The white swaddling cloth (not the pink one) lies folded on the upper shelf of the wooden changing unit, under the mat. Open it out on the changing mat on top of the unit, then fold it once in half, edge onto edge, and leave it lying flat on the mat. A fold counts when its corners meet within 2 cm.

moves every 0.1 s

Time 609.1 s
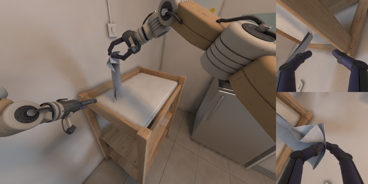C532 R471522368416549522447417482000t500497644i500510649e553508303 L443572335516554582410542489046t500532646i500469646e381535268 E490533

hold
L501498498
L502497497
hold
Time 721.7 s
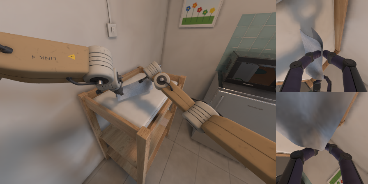C532 R524567408509550586446430546000t500494646i500506647e560565310 L475567366496562579453429553000t500508645i500492646e438504278 E490533

hold
hold
hold
hold
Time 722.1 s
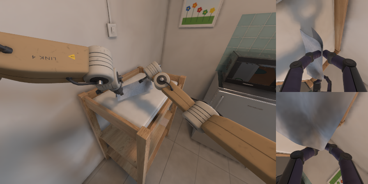C532 R524567408509550586446430546000t500494646i500507647e560565310 L475567366496562579453429553000t500508645i500492646e438504278 E490533

hold
hold
hold
hold
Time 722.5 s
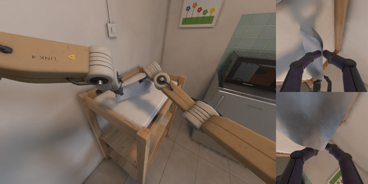C532 R524567408509550586446430546000t500495646i500507648e560565310 L475567366496562579453429553000t500509645i500492646e438504278 E490533

hold
hold
hold
hold
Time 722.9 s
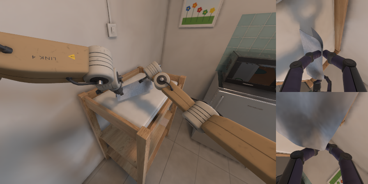C532 R524567408509550586446430546000t500495646i500507648e560565310 L475567366496562579453429553000t500509645i500492646e438504278 E490533

hold
hold
hold
hold
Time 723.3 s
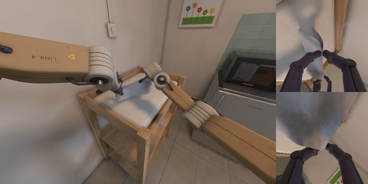C532 R524567408509550586446430546000t500495646i500507648e560565310 L475567366496562579453429553000t500508645i500492646e438504278 E490533

hold
hold
hold
hold
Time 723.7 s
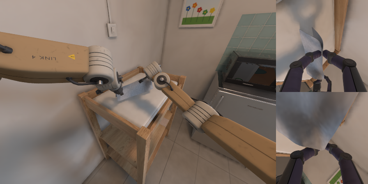C532 R524567408509550586446430546000t500495646i500507648e560565310 L475567366496562579453429553000t500508645i500492646e438504278 E490533

hold
hold
hold
hold
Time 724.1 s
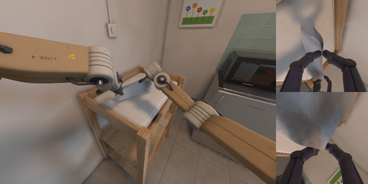C532 R524567408509550586446430546000t500495646i500507648e560565310 L475567366496562579453429553000t500508645i500492646e438504278 E490533

hold
hold
hold
hold
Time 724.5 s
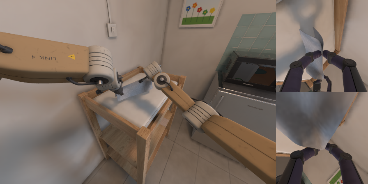C532 R524567408509550586446430546000t500495646i500507648e560565310 L475567366496562579453429553000t500508645i500492646e438504278 E490533

hold
hold
hold
hold
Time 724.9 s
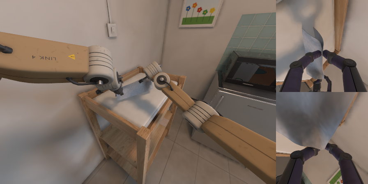C532 R524567408509550586446430546000t500495646i500507648e560565310 L475567366496562579453429553000t500508645i500492646e438504278 E490533

hold
hold
hold
hold
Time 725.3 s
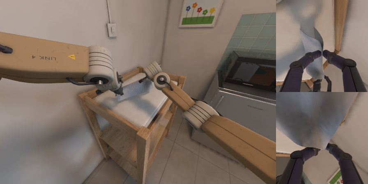C532 R524567408509550586446430546000t500495645i500508648e560565310 L475567366496562579453429553000t500508645i500492646e438504278 E490533

hold
hold
hold
hold
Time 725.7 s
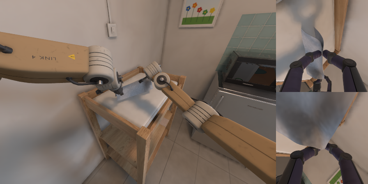C532 R524567408509550586446430546000t500495645i500508648e560565310 L475567366496562579453429553000t500508645i500492646e438504278 E490533

hold
hold
hold
hold
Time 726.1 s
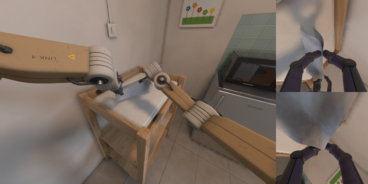C532 R524567408509550586446430546000t500495645i500508648e560565310 L475567366496562579453429553000t500508645i500492646e438504278 E490533

Ri500475486
hold
hold
hold
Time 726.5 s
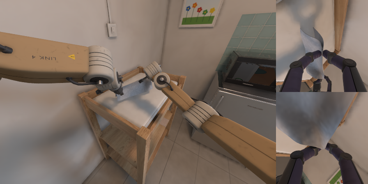C532 R524567408509550586446430546000t500495645i500508648e560565310 L475567366496562579453429553000t500508645i500492646e438504278 E490533

hold
hold
hold
hold
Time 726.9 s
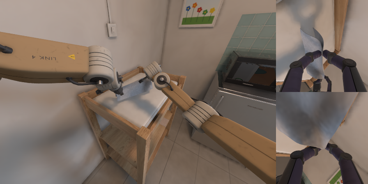C532 R524567408509550586446430546000t500495645i500508648e560565310 L475567366496562579453429553000t500508645i500492646e438504278 E490533

hold
hold
hold
hold
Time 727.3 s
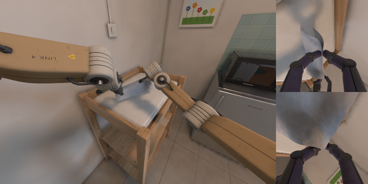C532 R524567408509550586446430546000t500495645i500508648e560565310 L475567366496562579453429553000t500508645i500492646e438504278 E490533

hold
hold
hold
hold
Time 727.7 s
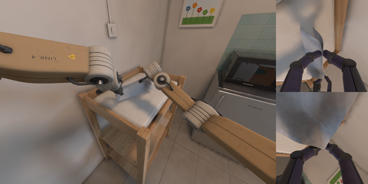C532 R524567408509550586446430546000t500495645i500508648e560565310 L475567366496562579453429553000t500508645i500492646e438504278 E490533

hold
hold
hold
hold
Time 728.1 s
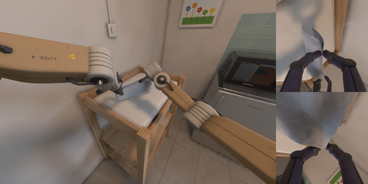C532 R524567408509550586446430546000t500495645i500508648e560565310 L475567366496562579453429553000t500508645i500492646e438504278 E490533

hold
hold
hold
hold
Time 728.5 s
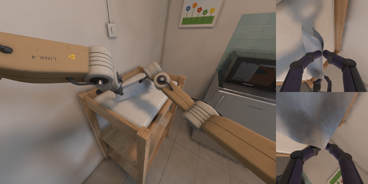C532 R524567408509550586446430546000t500495645i500508648e560565310 L475567366496562579453429553000t500508645i500492646e438504278 E490533

hold
hold
hold
hold
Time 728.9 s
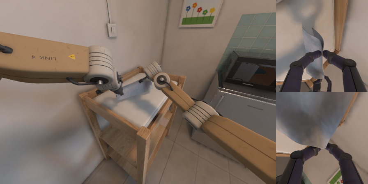C532 R524567408509550586446430546000t500495645i500508648e560565310 L475567366496562579453429553000t500508645i500492646e438504278 E490533

hold
hold
hold
hold
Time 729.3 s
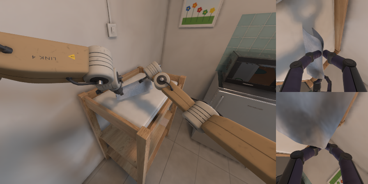C532 R524567408509550586446430546000t500495645i500508648e560565310 L475567366496562579453429553000t500508645i500492646e438504278 E490533

hold
hold
Li500519490
hold
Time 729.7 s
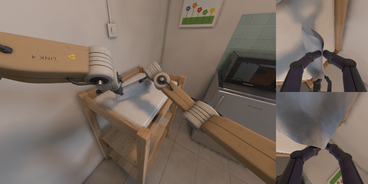C532 R524567408509550586446430546000t500495645i500508648e560565310 L475567366496562579453429553000t500508645i500492646e438504278 E490533

hold
hold
hold
hold
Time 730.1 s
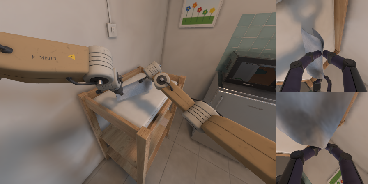C532 R524567408509550586446430546000t500495645i500508648e560565310 L475567366496562579453429553000t500508645i500492646e438504278 E490533

hold
hold
hold
hold
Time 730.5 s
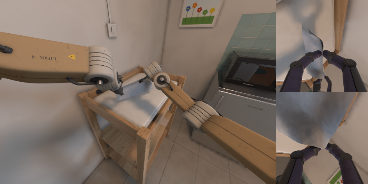C532 R524567408509550586446430546000t500495645i500508648e560565310 L475567366496562579453429553000t500508645i500492646e438504278 E490533

hold
hold
hold
hold
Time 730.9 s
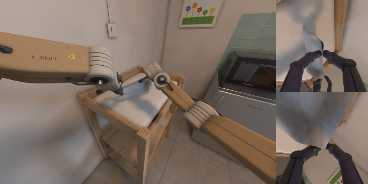C532 R524567408509550586446430546000t500495645i500508648e560565310 L475567366496562579453429553000t500508645i500492646e438504278 E490533

hold
hold
hold
hold
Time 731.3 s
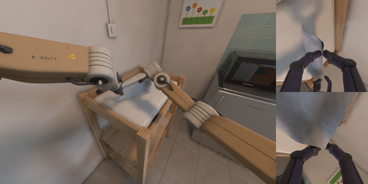C532 R524567408509550586446430546000t500495645i500508648e560565310 L475567366496562579453429553000t500508645i500492646e438504278 E490533

hold
hold
hold
hold
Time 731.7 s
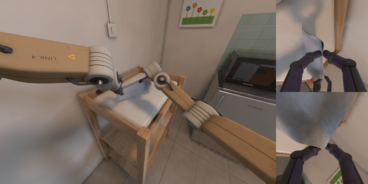C532 R524567408509550586446430546000t500495645i500508648e560565310 L475567366496562579453429553000t500508645i500492646e438504278 E490533

hold
hold
hold
hold
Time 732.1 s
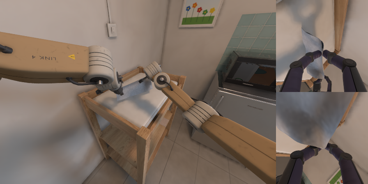C532 R524567408509550586446430546000t500495645i500508648e560565310 L475567366496562579453429553000t500508645i500492646e438504278 E490533

hold
hold
hold
hold
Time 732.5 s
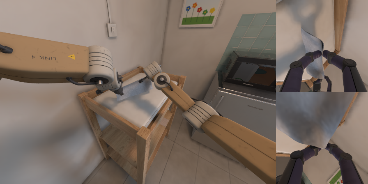C532 R524567408509550586446430546000t500495645i500508648e560565310 L475567366496562579453429553000t500508645i500492646e438504278 E490533

hold
hold
hold
hold
hold
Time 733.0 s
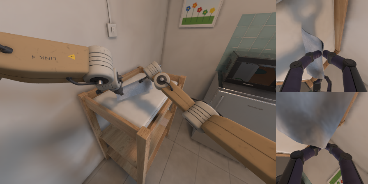C532 R524567408509550586446430546000t500495645i500508648e560565310 L475567366496562579453429553000t500508645i500492646e438504278 E490533

hold
hold
hold
hold
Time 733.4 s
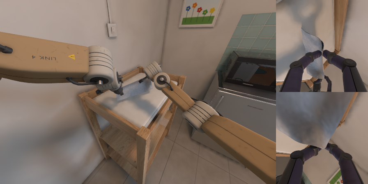C532 R524567408509550586446430546000t500495645i500508648e560565310 L475567366496562579453429553000t500508645i500492646e438504278 E490533

hold
hold
hold
Le498506504
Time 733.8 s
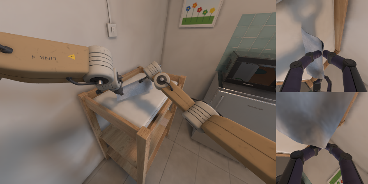C532 R524567408509550586446430546000t500495645i500508648e560565310 L475567366496562579453429553000t500508645i500492646e438504278 E490533

R500499499 Le495511507
R502504497 L501505497e495515509
R504510493 L504514493e499515509
R508513490 L507518490
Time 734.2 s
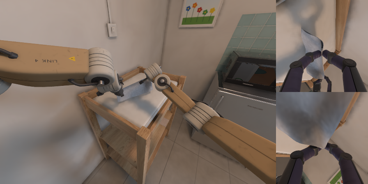C533 R525570407509550586446430546000t500495645i500508648e561567309 L476570364496562579453429553000t500508645i500492646e436509281 E490533

R510513488 L510518488
R513513486 L511517487
R515511484500501500500 L512515486500501500500
R515511484t500516492i500472484 L513514486
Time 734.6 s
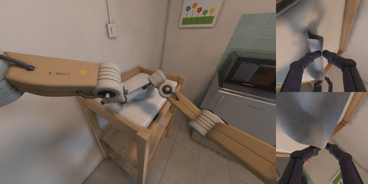C532 R529575403509550586446430546000t500495645i500508648e569574307 L480577361496561579453429553000t500508645i500492646e439512283 E490533

R514512484500501500500t500519490i500468480 L513513486500501500500
R513513485t500521487i500464476 L512513486
R513515486t500519489i500467479 L512515486
R512517488t500516492i500471483 L511514487
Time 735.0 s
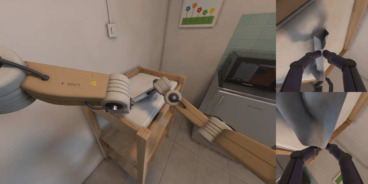C532 R536581396509550586447429547000t500496645i500508648e576581303 L485584355497562579454429554000t500508645i500492646e444515284 E490533

R511518489t500513494i500475487 L510514487e508515504
R508516490 L509512488e504520506
R507515491i500475486 L508510490e502521506
R504510493 L504506494
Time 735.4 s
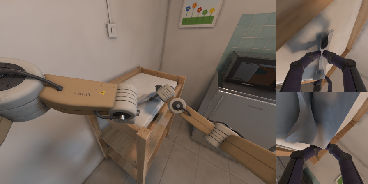C532 R541590392510550586447430547000t500496645i500508648e582585300 L490590350497562579454429554000t500508645i500492646e446522286 E490533

hold
L499499498
hold
R500498499
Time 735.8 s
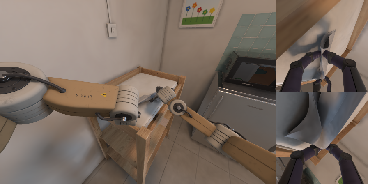C532 R541591391510550586447430547000t500496645i500508648e583585299 L491591350497562579454429554000t500508645i500492646e447523286 E490533

hold
hold
hold
hold
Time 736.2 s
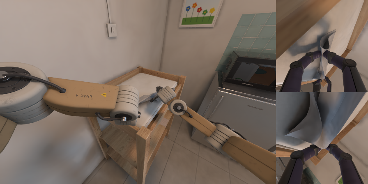C532 R541591391510550586447430547000t500496645i500508648e583585299 L491591350497562579454429554000t500509645i500492646e447523286 E490533

hold
hold
hold
hold
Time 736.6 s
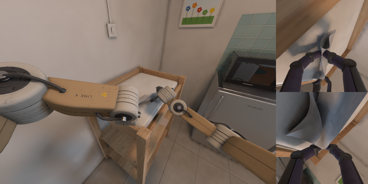C532 R541591391510550586447430547000t500496645i500508648e583585299 L491591350497562579454429554000t500509645i500492645e447523286 E490533

hold
hold
hold
hold
hold
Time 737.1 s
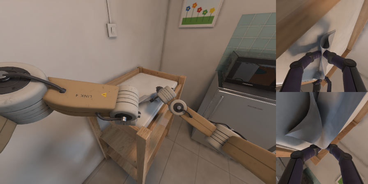C532 R541591391510550586447430547000t500496645i500508648e583585299 L491591350497562579454429554000t500509645i500492645e447523286 E490533

hold
hold
hold
hold
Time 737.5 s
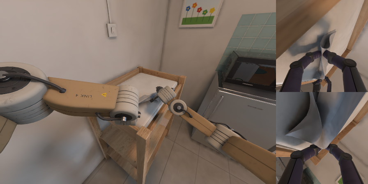C532 R541591391510550586447430547000t500496645i500508648e583585299 L491591350497562579454429554000t500509645i500492645e447523286 E490533

hold
hold
hold
hold
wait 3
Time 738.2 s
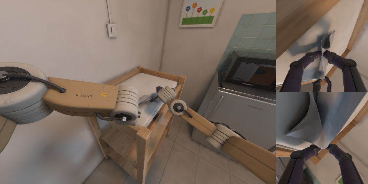C532 R541591391510550586447430547000t500496645i500508648e583585299 L491591350497562579454429554000t500509645i500492645e447523286 E490533

hold
hold
hold
hold
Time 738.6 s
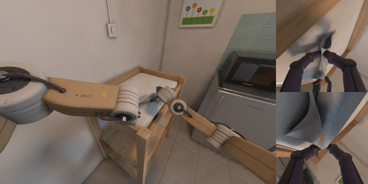C532 R541591391510550586447430547000t500496645i500508648e583585299 L491591350497562579454429554000t500509645i500492645e447523286 E490533

hold
hold
hold
hold
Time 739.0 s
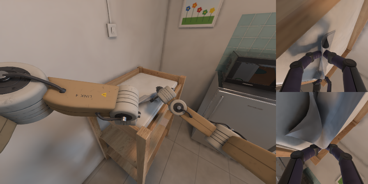C532 R541591391510550586447430547000t500496645i500508648e583585299 L491591350497562579454429554000t500509645i500492645e447523286 E490533

hold
hold
hold
hold
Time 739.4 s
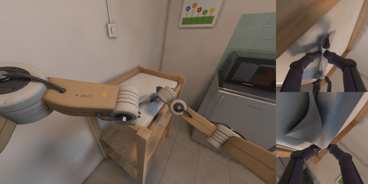C532 R541591391510550586447430547000t500496645i500508648e583585299 L491591350497562579454429554000t500509645i500492645e447523286 E490533

hold
hold
hold
hold
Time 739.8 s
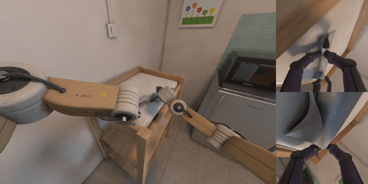C532 R541591391510550586447430547000t500496645i500508648e583585299 L491591350497562579454429554000t500509645i500492645e447523286 E490533

hold
hold
hold
hold
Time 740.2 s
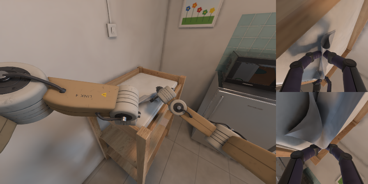C532 R541591391510550586447430547000t500496645i500508648e583585299 L491591350497562579454429554000t500509645i500492645e447523286 E490533

hold
hold
hold
hold
